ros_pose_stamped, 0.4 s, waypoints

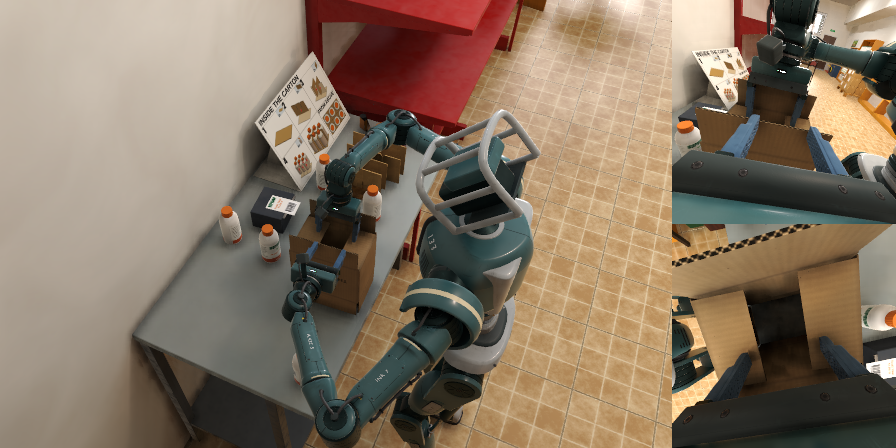R 402 -28 1103, 0 15 -99, 100 4 0, 94. L 378 84 1167, 4 -98 -20, -100 -4 0, 66. Base. Camera -14 929 2432, 25 -58 -78, -92 -39 -1
right_pose: {position: {x: 0.4022, y: -0.0281, z: 1.1027}, orientation: {x: -0.690, y: -0.720, z: -0.054, w: 0.054}}
right_gripper: {position: 0.0942}
left_pose: {position: {x: 0.3778, y: 0.0843, z: 1.1670}, orientation: {x: 0.559, y: -0.537, z: 0.454, w: 0.439}}
left_gripper: {position: 0.0661}
base: {forward: 0.0000, left: 0.0000, turn_left: 0.000}

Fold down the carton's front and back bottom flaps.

right_pose: {position: {x: 0.4023, y: -0.0282, z: 1.1020}, orientation: {x: -0.690, y: -0.719, z: -0.054, w: 0.055}}
right_gripper: {position: 0.0945}
left_pose: {position: {x: 0.3780, y: 0.0732, z: 1.1677}, orientation: {x: 0.560, y: -0.538, z: 0.453, w: 0.438}}
